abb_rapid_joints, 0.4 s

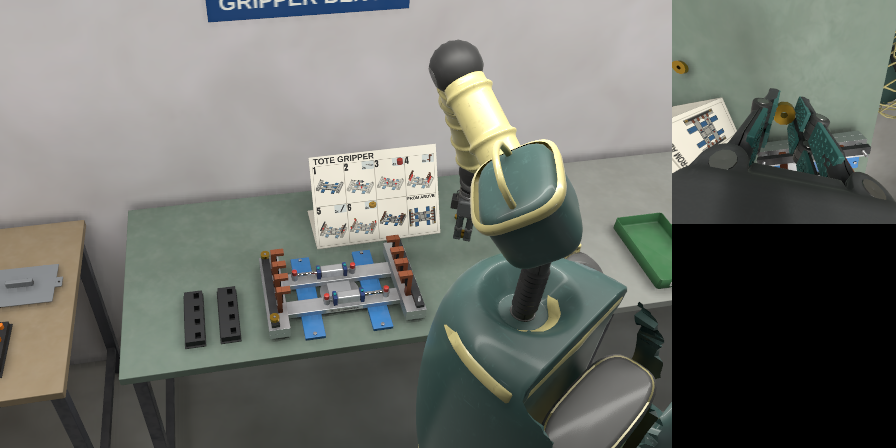R joints 127 10 -35 117 62 -24 -120, 529 -558 164, 0 -1 -100, -51 86 -1, 23. Torso joints 836. Base. Camera -256 759 1568, 52 -51 -68, -69 -72 2
MoveAbsJ [126.8,10.5,-35.2,117.0,62.4,-24.4,-120.4], vmax, fine, tool0;
g_MoveTo 22.7;
Set_torso [835.7];
Set_base [0.0,0.0,0.0];

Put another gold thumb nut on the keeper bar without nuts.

MoveAbsJ [129.5,13.2,-29.2,114.7,45.6,-20.1,-148.8], vmax, fine, tool0;
g_MoveTo 14.2;
Set_base [0.1,0.0,0.0];
